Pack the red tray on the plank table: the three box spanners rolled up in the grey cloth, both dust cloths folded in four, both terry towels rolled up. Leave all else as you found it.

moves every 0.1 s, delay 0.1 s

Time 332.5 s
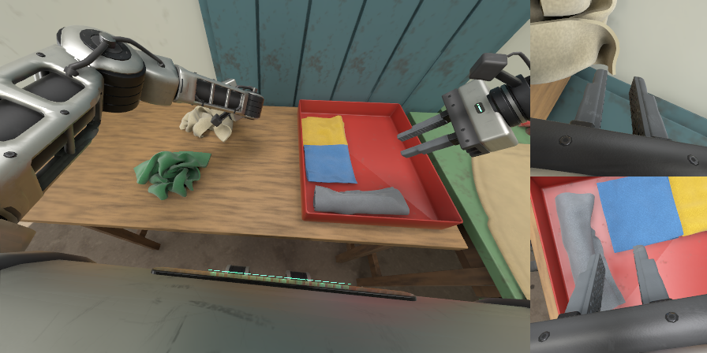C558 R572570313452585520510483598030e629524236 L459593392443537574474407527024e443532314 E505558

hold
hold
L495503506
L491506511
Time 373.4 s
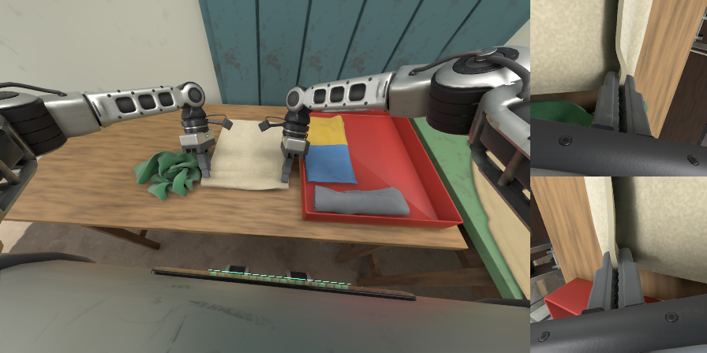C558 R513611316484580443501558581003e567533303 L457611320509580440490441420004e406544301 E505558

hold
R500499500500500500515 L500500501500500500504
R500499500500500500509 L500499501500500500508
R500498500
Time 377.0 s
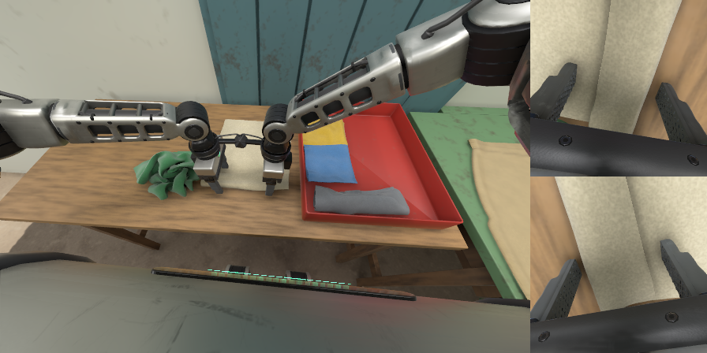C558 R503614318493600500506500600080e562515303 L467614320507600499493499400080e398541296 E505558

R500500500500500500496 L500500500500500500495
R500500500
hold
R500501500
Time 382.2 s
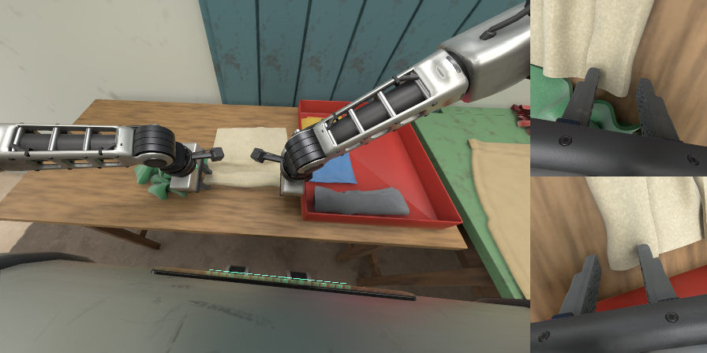C558 R513612314492596526507474596038e574513301 L457612317512596525495526403038e384539282 E505558

R500507500500500500500e504512500 L500506500
R500502498500500500494e501503500 L500502498500500500494
R500500497 L500501497
R499500497500500500490 L500500496500500500490
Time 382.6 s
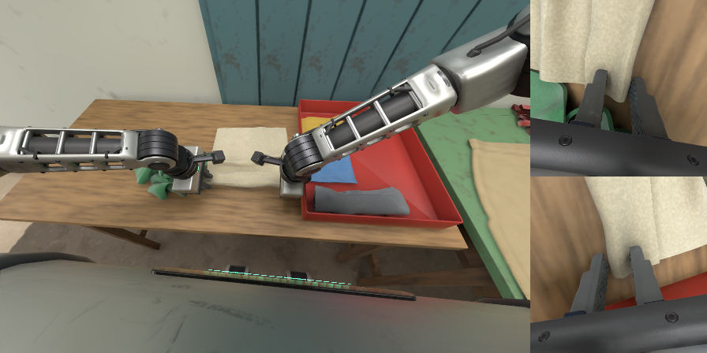C558 R513614314492596526507475596024e575517301 L457614317512596525495526403024e385540283 E505558

R500500496500500500490 L500500496500500500490
R500500496500500500497 L500500496500500500497
R500500496 L500500496
R499500497500500500494 L500500496500500500494
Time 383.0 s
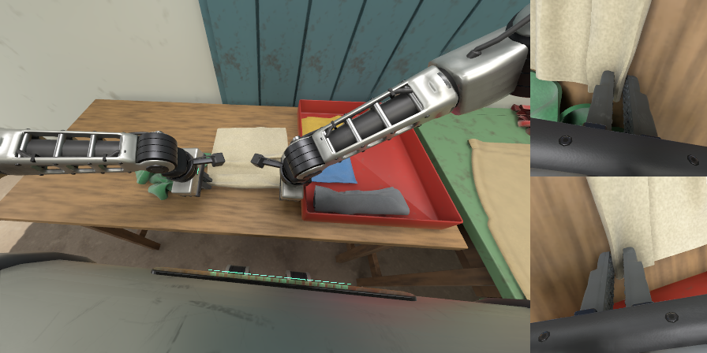C558 R513614312492596526507474596011e575517301 L457614315512596525495526404011e385540282 E505558

R499500497500500500494 L500501497500500500494
R500501497 L499501497
hold
hold
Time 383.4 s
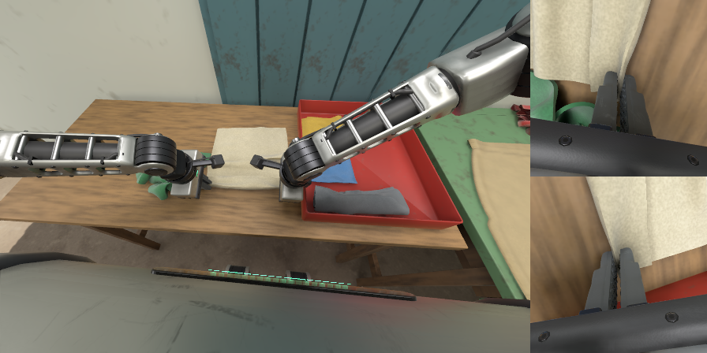C558 R513613311492596527507474596006e575517301 L457614314512596525495526404005e384540281 E505558

R500502499499500500490 L500501500499500500490
hold
hold
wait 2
R502498499 L499497501499500500500
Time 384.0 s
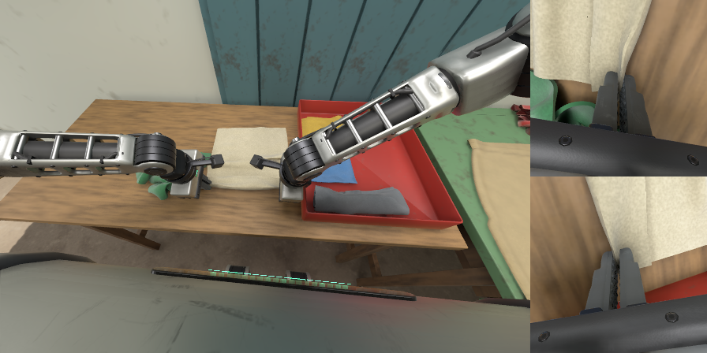C558 R512613311492596526507474596005e575517301 L457613314512596525495526403005e384540281 E505558

R504492499498500501500 L498490502498500500500
R504482502496500501500 L499481505497500500500
R502474507495500501500 L500473508496500500500
R500473510496500500500 L500473509496501501500
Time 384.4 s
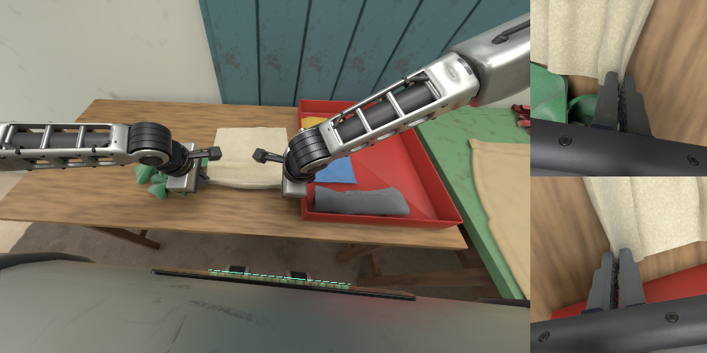C558 R514609311491597523507477597004e577514300 L457609315512597522495523403004e384538281 E505558

R500476510496500500500 L501476510496501501500
R501478510496500500500 L501478511496500500500e505488508
R501478511496500500500 L501478512496500500500
R501478513497500500500 L501478513497500500500
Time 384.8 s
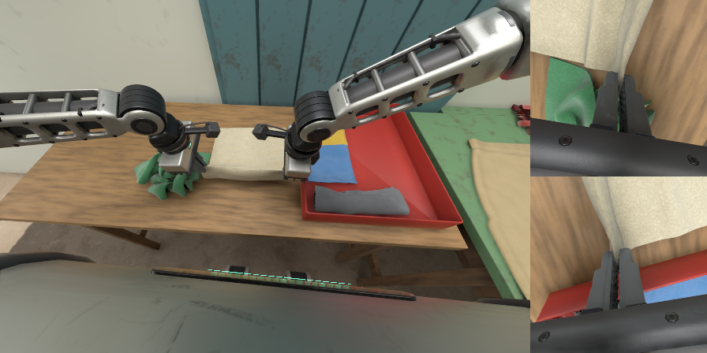C558 R514598316490598517507484598004e580507297 L457597320511598516494517402004e384533284 E505558

R501478515497500500500e503490496 L501479514497500500500
R501478515496500500500e502490496 L501478515496500501500
R501479515496500500500 L501478515496500501500
R501479515497500500500 L501479515497500500500
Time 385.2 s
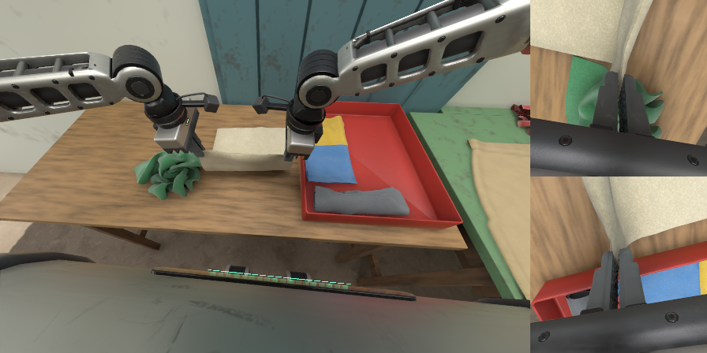C558 R514588322490599512507489599004e581503296 L458588326511599511494512401004e387529287 E505558

R501480515497500500500 L501479515497500500500
R501480515 L501480515497500500500
R501479516497500500500 L501479516497500500500
R501474518496500500500 L501474518497500500500
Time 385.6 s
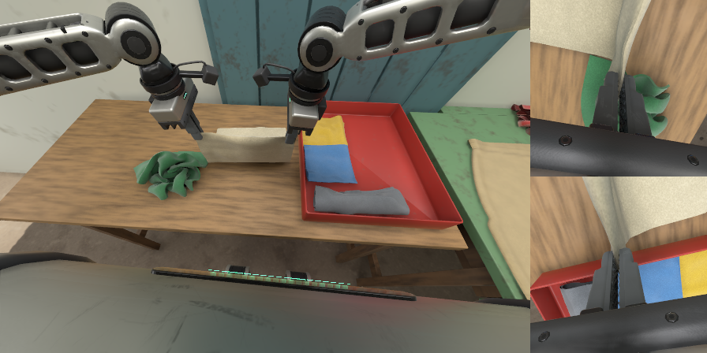C558 R515579328490599508507492599004e582501295 L458579332511599507494507400004e390526291 E505558

R501471518496500500500 L501471518496500501500
R501480509496500500500 L500480509495501501500
R500494497495500501500e498498500 L500494498495501500500
R499509485494500501500 L499508485495500500500e497499497
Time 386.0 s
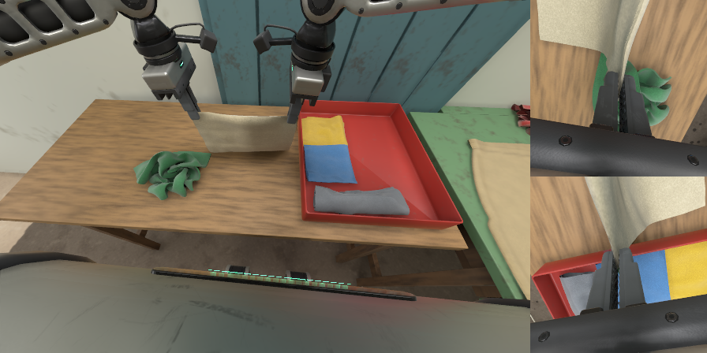C558 R515570334490599503507498600004e581500295 L458570337510599501493502400004e394523295 E505558

R499517477493500500500 L498518476493500501500
R499520476493500500500 L498520476493500501500
R499519479494499500500 L499519479493500500500
R499519481494499501500 L499518482494500500500
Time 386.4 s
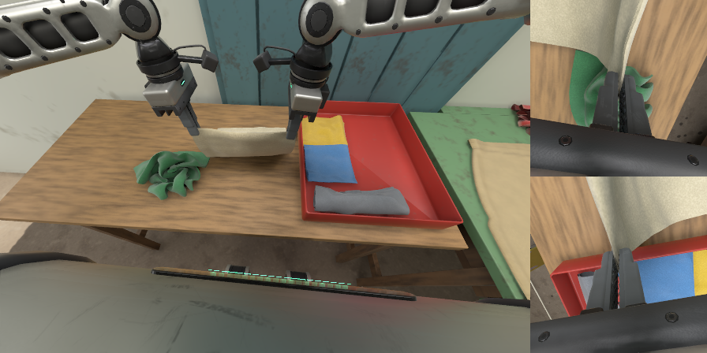C558 R514576325489599493507508599004e582502295 L458576328510599492493493401004e392524293 E505558

R499518482493500501500 L498518482494501500500
R499518482493500500500 L499519482494501500500
R499519483494500500500e499509503 L499519483493500500500
R499520483494500500500e499509503 L499520483494500501500
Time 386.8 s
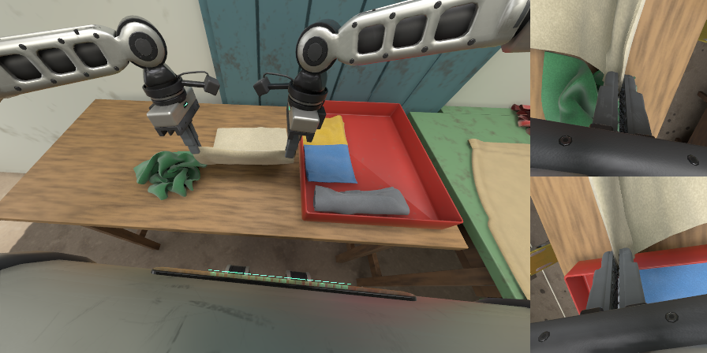C558 R514584317489598484506517598004e582507297 L457584321510598483492484402004e391527292 E505558

R499521482493499501500e499512503 L499521482494500501500
R498527478491499501500 L498527478491501501500
R498532475489499501500 L498531475489501500500
R499531477487500501500 L499531477487501500500
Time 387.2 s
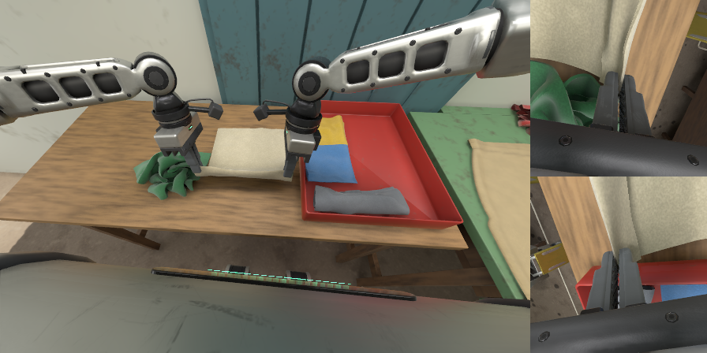C558 R513595309488596473505528596004e582512298 L457594312508596472492473404004e390531291 E505558

R500526483486500501500 L499526483486501501500
R500522491485499501500 L499522491485501501500
R500519499484499501500 L500519498484501501500
R500516506484499501500 L500516506483501501500
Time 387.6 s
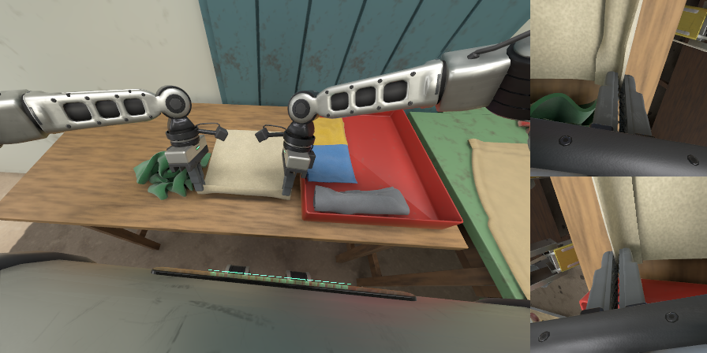C558 R513605303487588454504547588004e580525300 L456605306507588453491454412004e393538293 E505558

R501513511484499501500e478524504 L500513511483501501500e526511518
R501510513485499501500 L501510514485500501500
R501508513486499501500 L501508514487500501500
R501505508 L500505508492501501500
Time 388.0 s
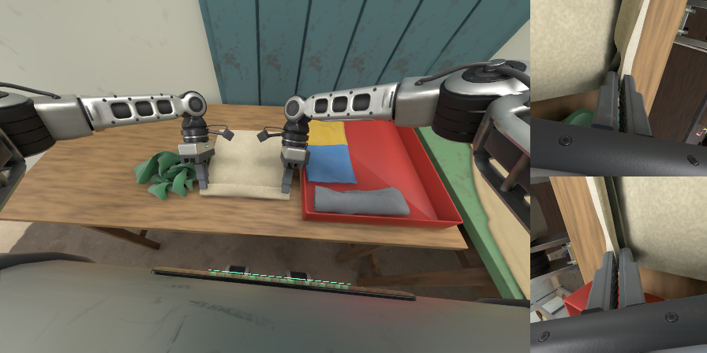C558 R513610307486576437502564577004e571536301 L456610310506576435491436424004e404543300 E505558

R500501503497500500500 L500501503
R500499501
hold
hold
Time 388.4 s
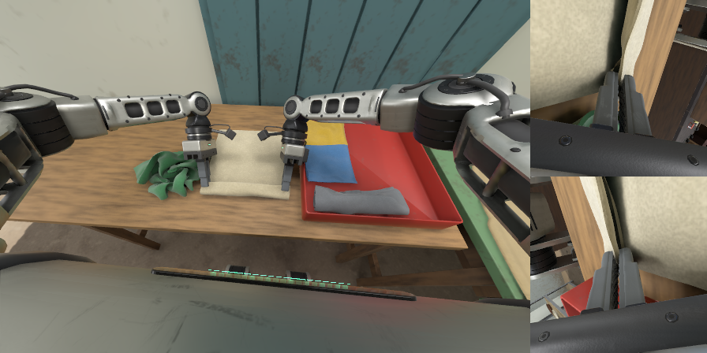C558 R513611309486571431501570572004e567540302 L457611312504572430491431428004e408545302 E505558

R500500500500500500514 L500500500500500500515
R500499500500500500504 L500499501500499500504
R499498501 L500499501500499500491
R499499502501500500505 L501499502
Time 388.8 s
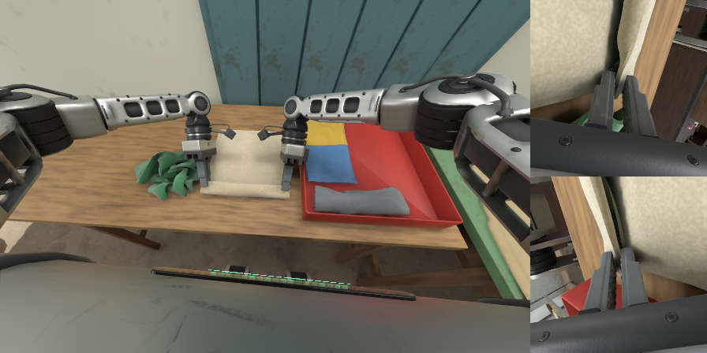C558 R513611309486571431501570572007e567539302 L457611313505572430492431428007e408545302 E505558

R498498502501500500507 L501498502500500500505
R499497506 L501497507
R500495512501500499509 L501496512
R501493515504500499500 L501493515504500500500
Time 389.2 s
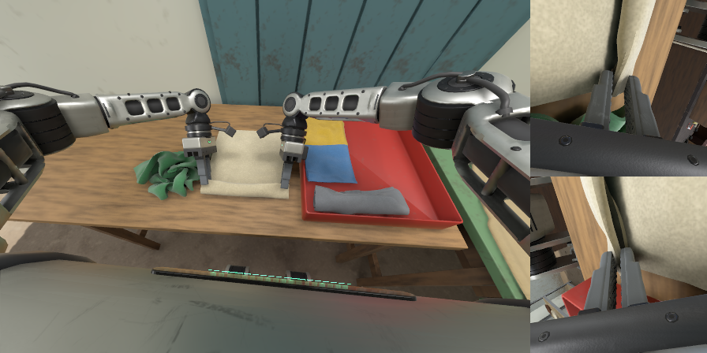C558 R513610311486572432501569572007e566539302 L457610315505572430492431428014e409545302 E505558

R501491515507500499514 L501490514508500499507
R501490510510500500500 L501489510510499499500
R500490505511501500505e513478501 L501490505511499499505
R500490502512501499500e516478499 L500490502512500500500
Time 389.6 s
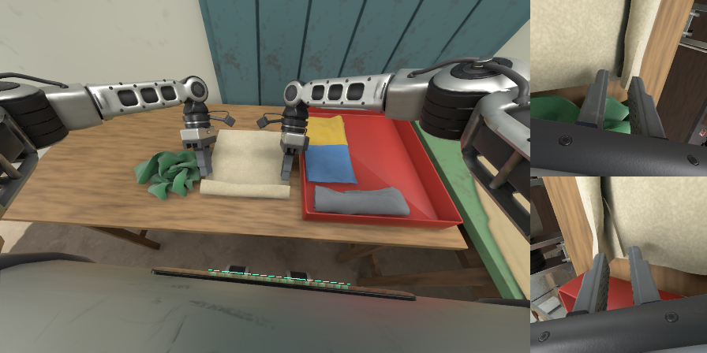C558 R513607316487578439502562578021e567535302 L457607319506578437492438422021e408542303 E505558

R501490501512501499505e516479498 L500490501512499500505
R500492498514500499500 L500493498513499499500
R500494494515501499505 L499495494515499499505
R499495492516501499500 L499495492516499499500
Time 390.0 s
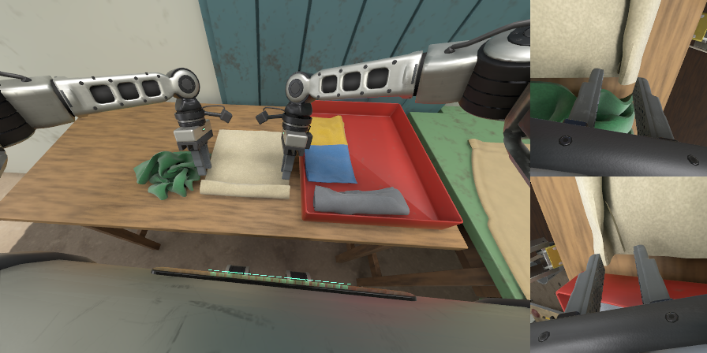C558 R513603316487588455503546589031e573526302 L457603320507588453492453412031e401538299 E505558

R500496492516501499503 L499495491516499499503e479488484
R500499491516501499500 L500499491516500499500e482490485
R499502491515501499503 L500502491516499499503e485496485
R499503491515501499500 L499504490515499499500
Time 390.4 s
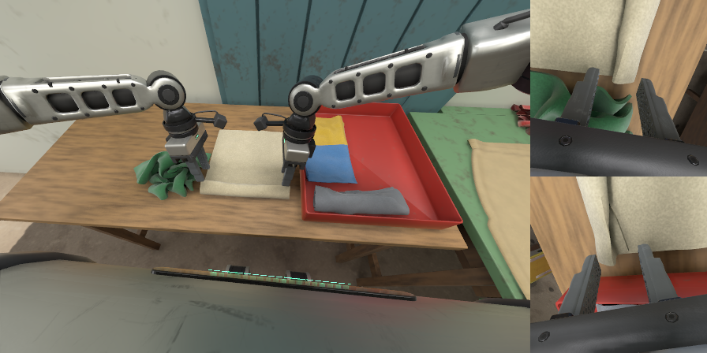C558 R513602312488597480506521598042e579517300 L457602316509597478492479403042e392533293 E505558

R499503491515500499500 L499504491514499499500
R500505492514500499500e493483499 L500506492514499499500
R500507494513501499500 L500507494513500499500
R500508495513501499500 L499508495513500499500
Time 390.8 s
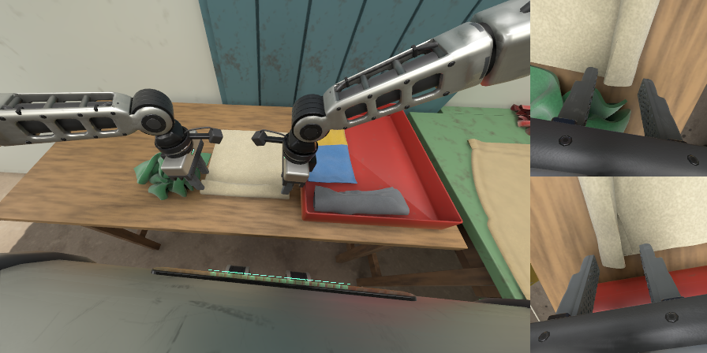C558 R513604309490599501507499600042e578510299 L457604312511599500494500400042e386534286 E505558

R499507495512501499505 L499508495512499499505
R499504496507500500500
L500502499502500500500
R501501501500500500497
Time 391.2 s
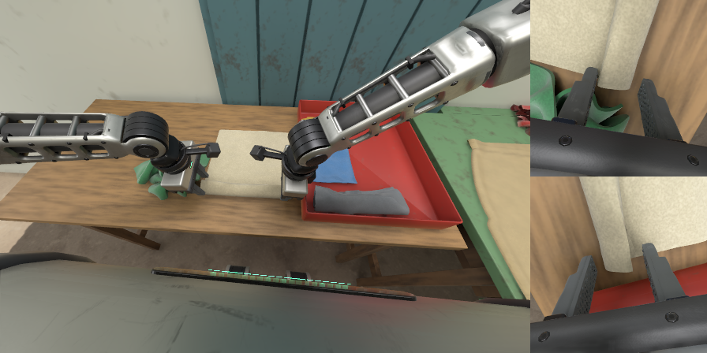C558 R513606307491598515507486599047e575507299 L457606310512598513495513401042e384535282 E505558

L500500500500500500505
R500500500 L500500499500500500505
L500500500500500500497
L500500500
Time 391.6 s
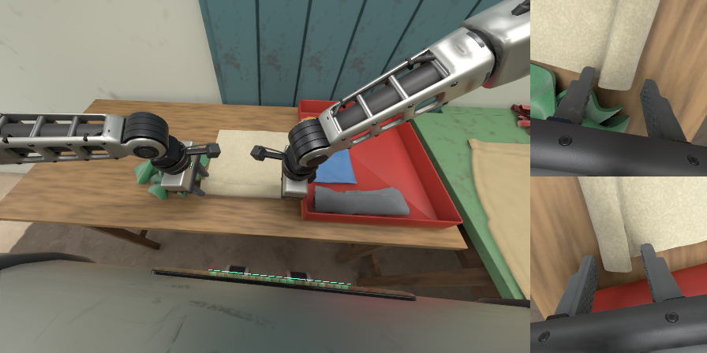C558 R513606307491598515507486599044e575508299 L457606310512598513495514401044e383535282 E505558

hold
hold
R500503500505500500504 L501503500505500500500
R499506499510501500500 L501506500510500500500
R498508499512501500500 L501508499512500499505
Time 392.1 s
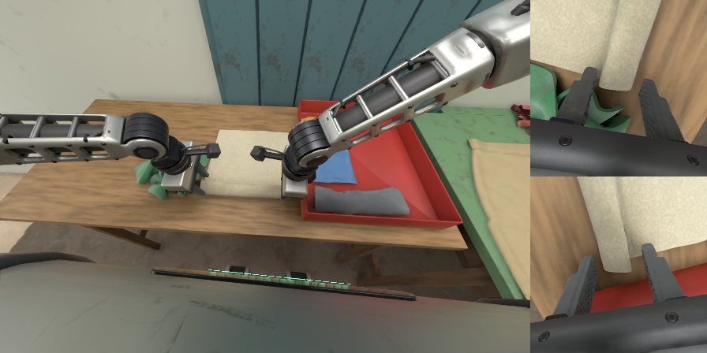C558 R513607307491598517507483598048e574508299 L457607311512598516495516401044e383536282 E505558

R498508499512501499500 L501507500512499499500
R499509500512501499500 L501509500513499500497
R500509500512500499491e489513505 L501509499513499499490
R500506498509500500500e491511503 L500506498508500499500
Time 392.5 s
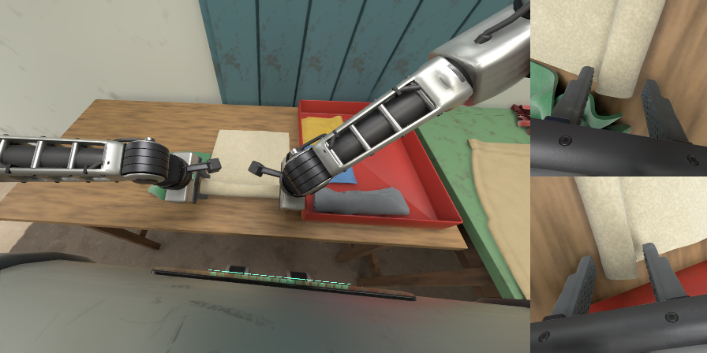C558 R512610307492594534508466594048e570513301 L457610310512594533496534406046e382539279 E505558

R499503496504500500492e496505502 L499503497503500500492
R500502496 L500502496
R500502496499500500490 L500502496500500500490
R500502496499500500490 L500502495500500500490
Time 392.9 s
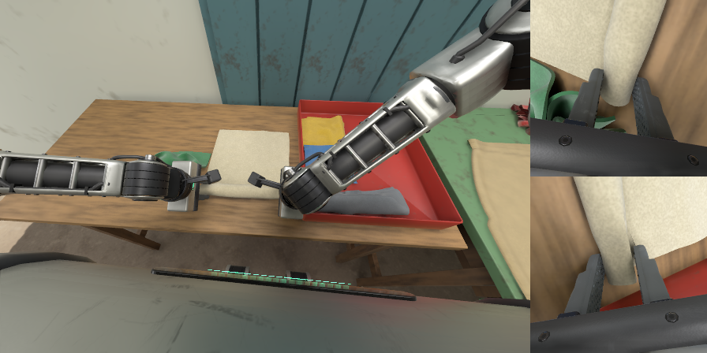C558 R512612306492591542508459591031e568516302 L457612310513591540496541409031e382541278 E505558

R499502496500500500492 L500502495500500500492
R499502496 L500502496
R500502496500500500494 L499502496500500500494
R500502496 L499502496
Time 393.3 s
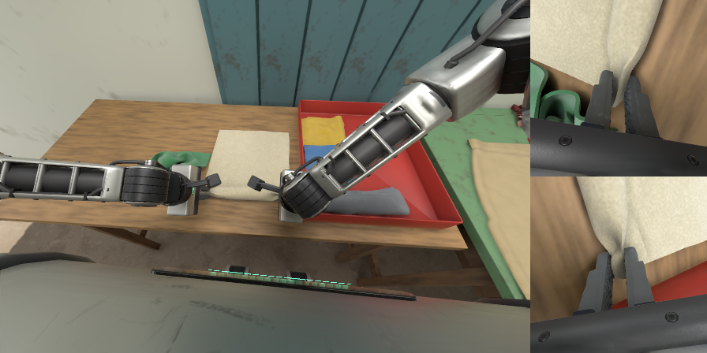C558 R512613304492591541508459591013e567517303 L457613307513591540496541409013e382542277 E505558

R500502496 L499503496
R500502497
L500502498499500500500
hold
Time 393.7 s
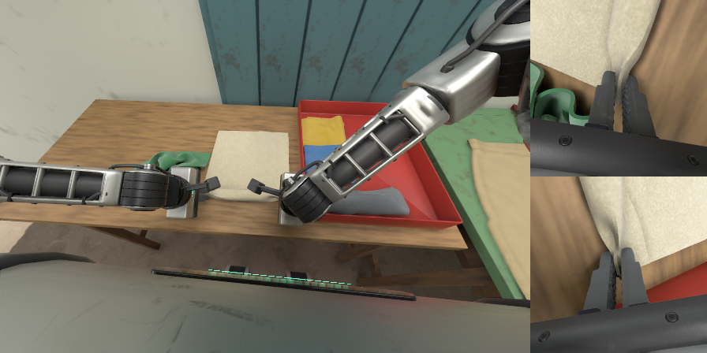C558 R512613303492591542508459591007e567518303 L457613306513590541496542409009e382542276 E505558

R500501500500500500497
hold
hold
hold
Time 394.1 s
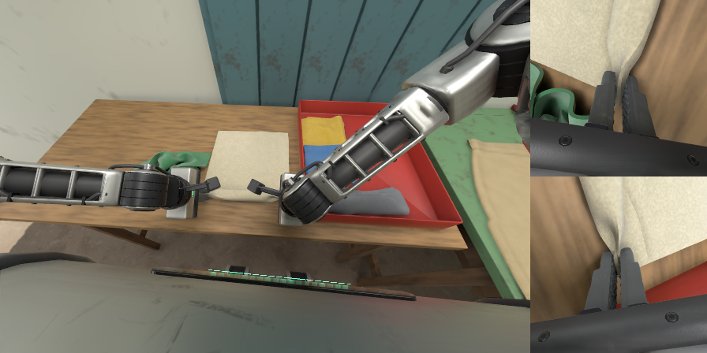C558 R512613303492590542508459591006e567518303 L457613306513590541496541409009e382542277 E505558

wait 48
R501500500492500500500e512497498 L499501500492500501500
R502499500485499500500e520497495 L498500501485501501500
R503498501482499500500 L498499502482501501500e503488510
R502497502483499501500 L498498501482500501500
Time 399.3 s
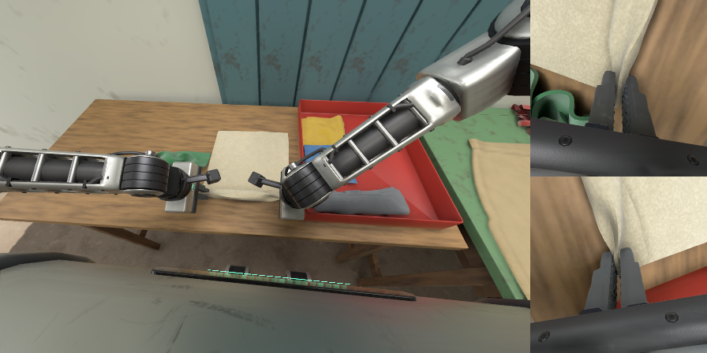C558 R512612302492595529507471595006e571517302 L457612306512595528495529405009e382540278 E505558

R501497502484500501505 L498499501483500502500
R501498502485500501500 L499500501484501502500
R500498502485499500500 L499500501485501501500
R500498502485499500500 L499499501485501501497
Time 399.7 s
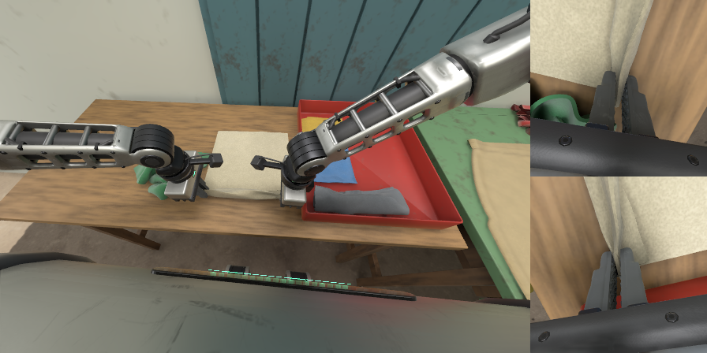C558 R512612303490599507507494600006e575513300 L457612307511599506494507400008e384537283 E505558

R501499501486499501500 L499499501485501501497
R501499501486499501500 L499499501485501501500
R501499501486499500500 L499500501485501501500
R501499501485500500500 L499500501485500502500
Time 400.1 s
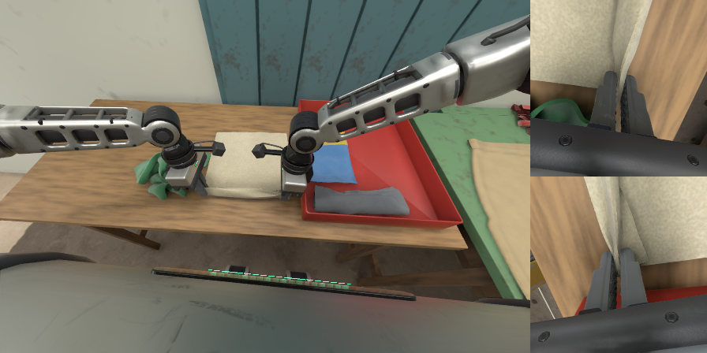C558 R512611304489598486505515599006e577516300 L457611307510598485492486401007e387536287 E505558

R501500501485500501500 L500500502485500502500
R501500502486499501500 L500500502485501501500
R501500502486499500500 L499500502485501501500
R501500501486499500500 L499500502486501501500
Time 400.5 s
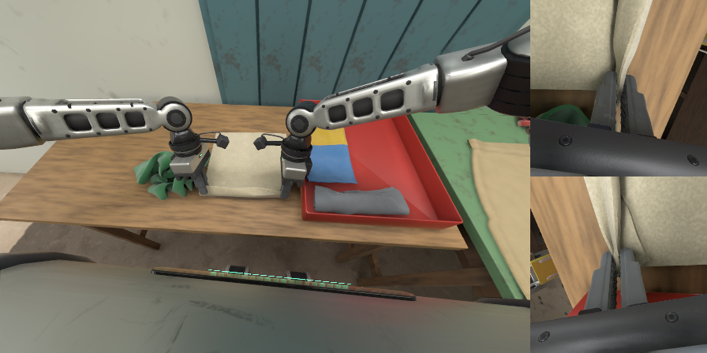C558 R512611304487593466504535594006e578523300 L457611308508593464492465407006e392538292 E505558

R501501501486499501500 L500500502486501501500e515502513
R501501501486499501500 L500500501486501501500
R501501502486499501500e488515502 L500501502486501501500
R500501502486499501500 L499501502486501501500
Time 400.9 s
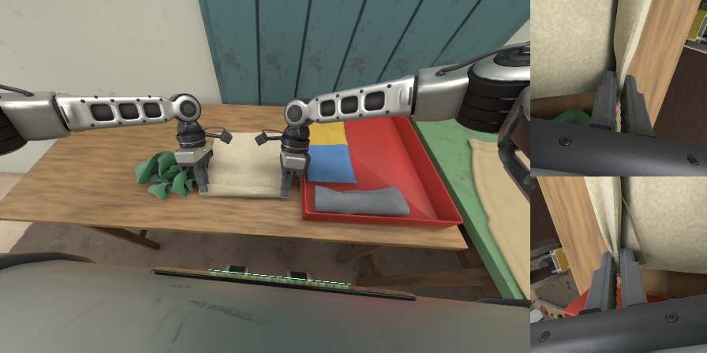C558 R512611305486584447503554584006e576531301 L457611309507584446492446416006e398539297 E505558

R500501502486499500500 L499501502486501501500
R501501502486499500515 L500501502486501501503
R501501502491499500503 L500500502491501501500
R501501502497500500490 L500499502497500500505
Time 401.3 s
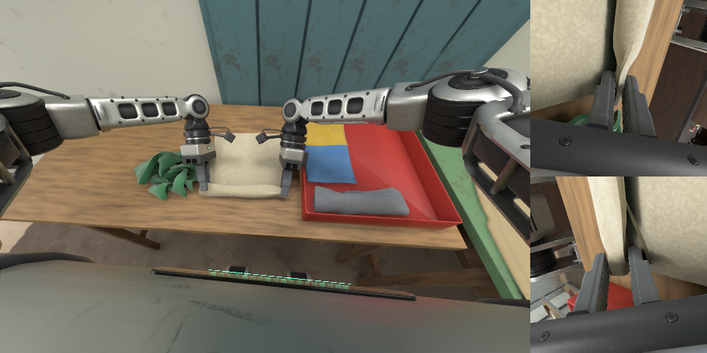C558 R513611306486571431501570572020e569538302 L457611310505571430491431429009e406543301 E505558

R500500501 L500499501500500500500
R500499503501500500504 L500499503
R501498509 L501498509
R501496515 L501496515
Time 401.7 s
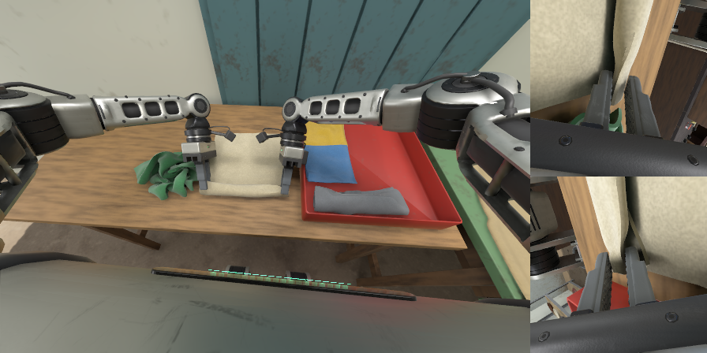C558 R513611307486571431500570571015e568539302 L457611311505571429491430429014e407544302 E505558

R501494518502500499500 L501494518502500500500
R501493517504500499503 L501492517505500500504
R500491513508501500500e503485503 L501491513508500500500
R500491507511501500500 L501491508510499500500
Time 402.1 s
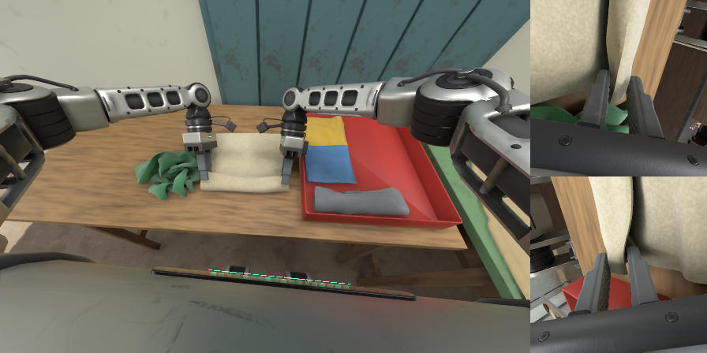C558 R513608313487573433501568573018e565538302 L457609317505573432491432427018e410543304 E505558

R501490505512501499500 L500491505512499499500
R500491504512500499505 L500491503513500499505
R500492500515501499500 L500493499514500499500
R500494495517501498500 L500494495517499499500e477487486
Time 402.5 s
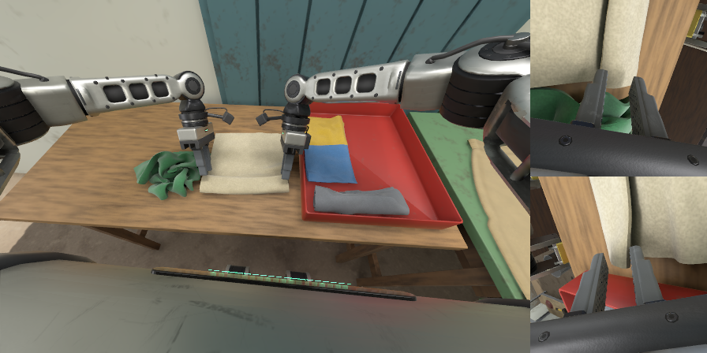C558 R513604316487585448502553585023e570530302 L458604320506585447491448415023e405538301 E505558

R500494492518501499500 L499494492518498499500e476486484
R499494491519501499504 L499494491519499499503
R499498491519501499500e508473495 L499498490519499499500
R499502490518501499500e502474496 L499501490518499499500
